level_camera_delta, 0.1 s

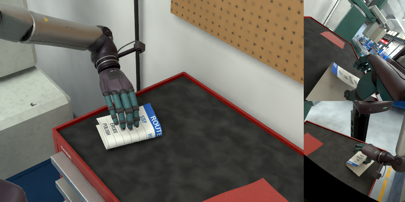R -49 670 806, 18 89 -43, 31 -46 -83, 67, tips 15 5 124, 21 87 125, 4 88 125, -13 88 122, -28 88 109. Camera 720, 1 60 80, 100 -1 0

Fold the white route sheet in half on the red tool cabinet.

R501497499500500500490t500505500i500495500m500495500r500496500l500496500
